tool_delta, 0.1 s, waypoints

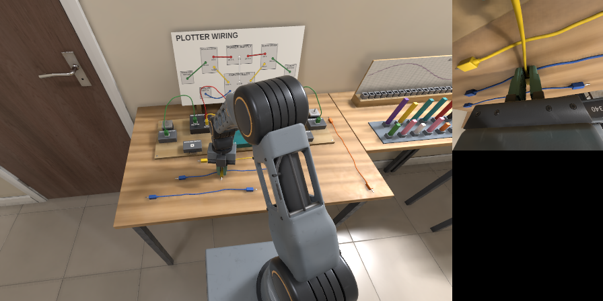R -15 675 448, -1 98 -21, 100 -1 -8, 11. Base. Head -7 52. Camera 692, 0 78 62, 100 0 0

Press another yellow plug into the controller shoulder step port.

R507493445483503509489 B500500500 E501500
